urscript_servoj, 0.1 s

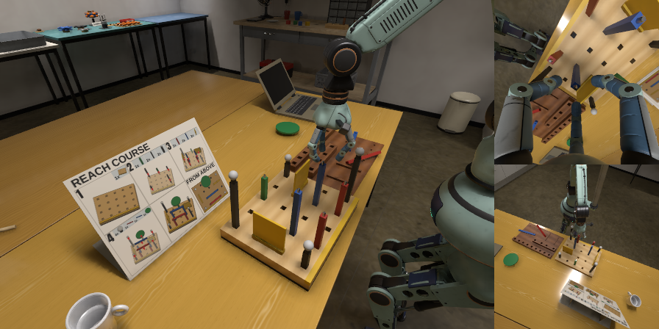R joints -29 13 112 -2 48 22, 358 216 967, -4 4 -100, 99 13 -4, 52, tips 0 -34 147, 30 17 147, -29 16 147. Torso joints 248. Base. Camera 182 848 1373, 47 -67 -58, -82 -57 -1
servoj([-0.5048, 0.2315, 1.9485, -0.0340, 0.8397, 0.3915])
rq_move(162)
set_thumb([0.000, -0.034, 0.147])
set_index([0.030, 0.017, 0.147])
set_middle([-0.029, 0.016, 0.147])
set_torso([0.248])
set_base([0.000, 0.000, 0.0000])

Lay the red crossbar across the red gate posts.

servoj([-0.3870, 0.2129, 1.9921, -0.0167, 0.8264, 0.3438])
rq_move(161)
set_index([0.029, 0.017, 0.147])
set_base([0.000, 0.000, -0.0001])
